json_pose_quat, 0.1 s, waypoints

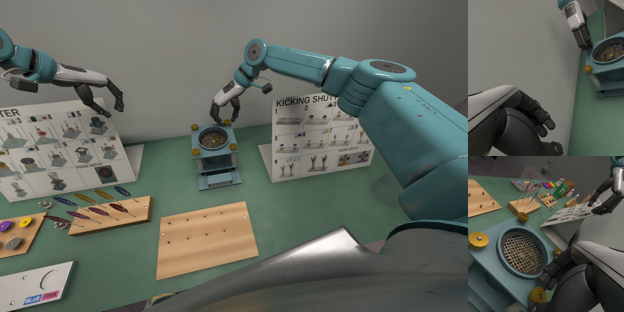R 585 -144 164, 0 0 -100, 9 100 0, 30, tips 15 25 124, 21 70 125, 4 69 125. L 634 189 253, 0 0 -100, -59 80 0, 19, tips 15 -30 125, 21 -64 126, 4 -64 125. Base. Head -19 53. Camera 153 -24 537, 57 -20 -80, -33 -95 0
{"right": {"position": [0.585, -0.144, 0.164], "rotation": [0.001, 0.046, 0.999, -0.001], "gripper": 0.030, "thumb": [0.015, 0.025, 0.124], "index": [0.021, 0.070, 0.125], "middle": [0.004, 0.069, 0.125]}, "left": {"position": [0.634, 0.189, 0.253], "rotation": [0.001, -0.313, 0.950, 0.000], "gripper": 0.019, "thumb": [0.015, -0.030, 0.125], "index": [0.021, -0.064, 0.126], "middle": [0.004, -0.064, 0.125]}, "base": [0.000, 0.000, 0.000], "head": [-0.331, 0.921]}

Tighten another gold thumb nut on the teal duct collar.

{"right": {"position": [0.585, -0.144, 0.159], "rotation": [0.001, -0.002, 1.000, -0.001], "gripper": 0.031, "thumb": [0.015, 0.024, 0.124], "middle": [0.004, 0.070, 0.125]}, "left": {"rotation": [0.003, -0.308, 0.951, -0.001], "index": [0.021, -0.065, 0.126]}, "base": [0.001, 0.000, 0.000], "head": [-0.329, 0.921]}
